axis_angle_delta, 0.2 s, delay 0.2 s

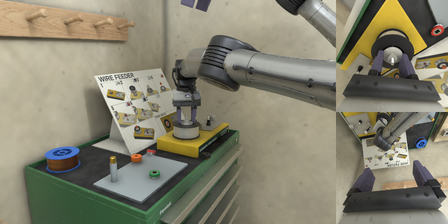R 554 -99 484, 34 -1 -94, 0 100 -1, 94. L 602 -142 111, -1 -1 -100, 83 56 -1, 39. Base. Camera 208 663 351, 49 -84 -23, -86 -50 -1

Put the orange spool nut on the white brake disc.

left position: 0.0 0.0 1.3; gripper: 4.6
